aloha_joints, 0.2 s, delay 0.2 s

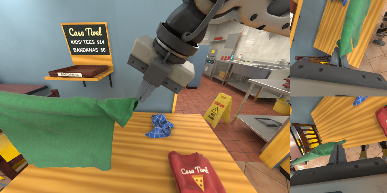R joints 120 26 -77 111 -74 77 -76, 352 36 441, 30 43 -85, -12 -87 -48, 2. L joints 109 100 -65 94 -67 104 -81, 320 493 430, 48 -33 -81, -88 -15 -46, 4. Torso joints 450. Base. Head 5 27. Camera 131 8 553, 89 8 -45, 9 -100 0
[1.902, 1.742, -1.134, 1.647, -1.173, 1.820, -1.410, 0.04, 2.100, 0.448, -1.348, 1.945, -1.286, 1.339, -1.322, 0.02, 0.450, 0.000, 0.000, 0.000, 0.087, 0.471]

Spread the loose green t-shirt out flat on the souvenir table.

[1.883, 1.699, -1.116, 1.749, -1.117, 1.794, -1.262, 0.05, 2.082, 0.604, -1.310, 1.994, -1.217, 1.379, -1.298, 0.04, 0.450, 0.000, 0.000, 0.000, 0.087, 0.471]
